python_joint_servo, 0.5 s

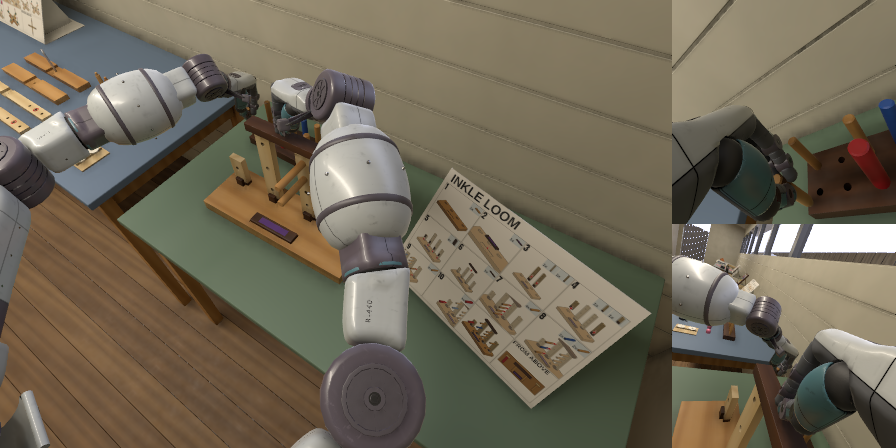R joints 133 -7 -77 50 116 -55 -21, 801 413 1084, -11 34 -94, 24 92 30, 0, tips 19 57 150, 26 67 156, 9 56 79. L joints 131 68 -95 71 58 -59 45, 871 733 914, 7 16 -99, -82 -55 -14, 5, tips 22 -44 153, 33 -65 153, 9 -74 155. Torso joints 281. Base. Camera 479 -179 1637, 36 46 -81, 77 -64 -3
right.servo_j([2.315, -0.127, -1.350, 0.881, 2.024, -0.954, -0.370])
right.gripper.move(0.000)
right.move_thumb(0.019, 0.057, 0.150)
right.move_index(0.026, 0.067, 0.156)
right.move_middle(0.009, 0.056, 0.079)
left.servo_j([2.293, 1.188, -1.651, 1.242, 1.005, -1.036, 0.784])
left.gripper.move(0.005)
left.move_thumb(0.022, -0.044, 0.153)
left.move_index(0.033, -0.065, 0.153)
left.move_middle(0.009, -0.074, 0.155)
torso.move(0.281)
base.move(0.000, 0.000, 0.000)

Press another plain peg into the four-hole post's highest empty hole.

right.servo_j([2.295, -0.141, -1.360, 0.861, 2.016, -0.949, -0.390])
right.move_thumb(0.024, 0.078, 0.141)
right.move_index(0.030, 0.036, 0.142)
left.servo_j([2.335, 1.393, -1.643, 1.529, 0.877, -0.982, 0.531])
left.gripper.move(0.000)
left.move_thumb(0.023, -0.058, 0.148)
left.move_index(0.032, -0.060, 0.152)
left.move_middle(0.008, -0.064, 0.150)
